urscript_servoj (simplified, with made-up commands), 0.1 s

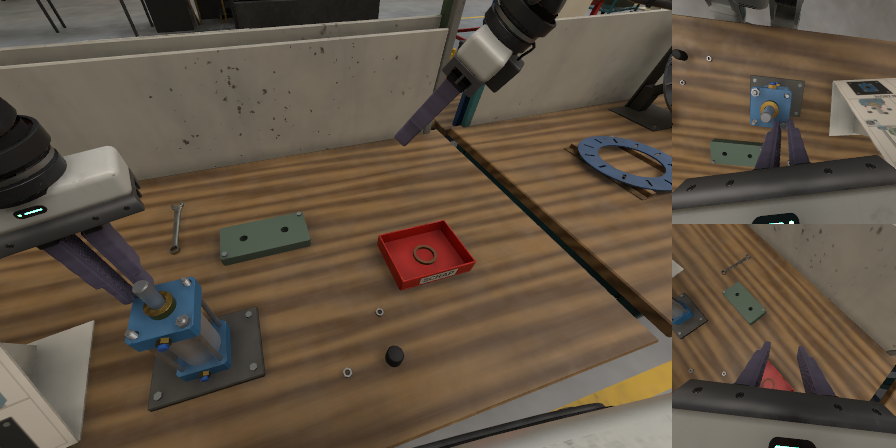R joints 123 57 -109 99 -69 67 -6, 539 -226 259, 35 35 -87, 70 -71 0, 50. L joints 114 50 -98 122 109 -92 -90, 363 190 191, 0 0 -100, -33 94 0, 12. Torso joints 366. Base. Camera 148 -16 493, 66 -14 -74, -20 -98 0
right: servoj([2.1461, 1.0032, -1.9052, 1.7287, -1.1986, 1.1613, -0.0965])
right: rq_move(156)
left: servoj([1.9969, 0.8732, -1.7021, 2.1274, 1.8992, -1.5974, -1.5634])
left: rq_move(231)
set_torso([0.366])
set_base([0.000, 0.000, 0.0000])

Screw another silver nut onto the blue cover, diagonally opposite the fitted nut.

left: servoj([1.9957, 0.8741, -1.7019, 2.1276, 1.9066, -1.5944, -1.5602])
left: rq_move(201)
set_base([0.000, 0.000, 0.0001])
